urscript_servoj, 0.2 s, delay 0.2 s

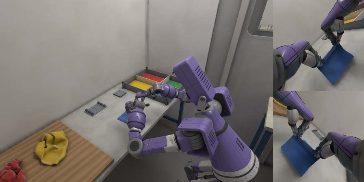R joints 92 31 -47 103 41 -72 28, 631 -56 927, 24 11 -96, 87 41 27, 0, tips 16 37 126, 22 50 125, 3 48 125, -13 47 122. L joints 96 35 -56 106 41 -69 38, 621 54 926, 25 -11 -96, -89 37 -27, 0, tips 16 -36 126, 23 -50 125, 4 -48 125, -13 -47 121. Torso joints 327. Base. Camera -66 855 1760, 52 -67 -52, -80 -60 -2
servoj([1.5982, 0.5371, -0.8263, 1.7933, 0.7204, -1.2499, 0.4919]) # right
rq_move(255) # right
set_thumb([0.016, 0.037, 0.126]) # right
set_index([0.022, 0.050, 0.125]) # right
set_middle([0.003, 0.048, 0.125]) # right
set_ring([-0.013, 0.047, 0.122]) # right
servoj([1.6798, 0.6076, -0.9758, 1.8507, 0.7135, -1.2107, 0.6650]) # left
rq_move(255) # left
set_thumb([0.016, -0.036, 0.126]) # left
set_index([0.023, -0.050, 0.125]) # left
set_middle([0.004, -0.048, 0.125]) # left
set_ring([-0.013, -0.047, 0.121]) # left
set_torso([0.327])
set_base([0.000, 0.000, 0.0000])

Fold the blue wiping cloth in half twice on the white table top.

servoj([1.6819, 0.4309, -0.8709, 1.4985, 0.8127, -1.2571, 0.3365]) # right
set_thumb([0.016, 0.058, 0.119]) # right
set_index([0.020, 0.039, 0.121]) # right
set_middle([0.004, 0.043, 0.123]) # right
servoj([1.7415, 0.5033, -1.0140, 1.5706, 0.8381, -1.2195, 0.4992]) # left
set_thumb([0.016, -0.058, 0.119]) # left
set_index([0.020, -0.038, 0.121]) # left
set_middle([0.005, -0.044, 0.124]) # left
